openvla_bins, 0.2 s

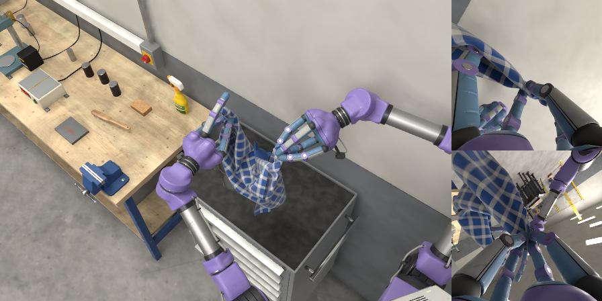R 169 4 1259, -85 51 11, -30 -31 -90, 0, tips 0 -9 181, 14 3 182, 2 10 183, -13 -2 181. L 1 -89 1319, 56 -69 47, -83 -45 33, 0, tips 0 10 182, 116 0 177, 0 -8 183, -116 0 177. Camera 1640, -7 -59 -81

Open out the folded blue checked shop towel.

127 124 119 133 123 132 0 128 128 128 128 128 128 128 128 128 128 128 128 128 127 129 128 128 128 0 128 128 128 128 128 128 128 128 128 128 128 128
